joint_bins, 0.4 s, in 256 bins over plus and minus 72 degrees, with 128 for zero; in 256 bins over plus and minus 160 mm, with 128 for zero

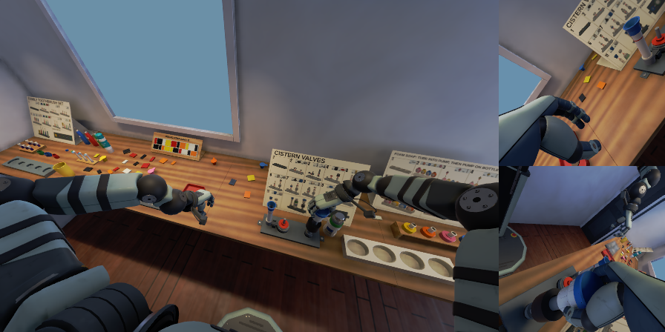R joints 116 16 11 77 -28 -51 -93, 520 -141 182, 0 0 -100, -27 96 0, 28, tips 12 19 103, 18 61 105, 3 59 104, -11 59 102. L joints 129 71 40 135 49 30 -43, 421 274 192, 0 0 -100, -100 8 0, 28, tips 13 -19 105, 20 -59 105, 5 -60 105, -8 -34 55. Torso joints 836. Base. Head 16 44. Camera 136 23 753, 69 20 -70, 28 -96 0

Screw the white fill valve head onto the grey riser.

145 137 133 170 158 199 178 40 127 117 136 128 134 131 128 130 129 128 126 128 128 128 128 127 128 128 128 87 128 128 128 128 128 128 128 128 128 128 128 128 128 128 128 128 128 128
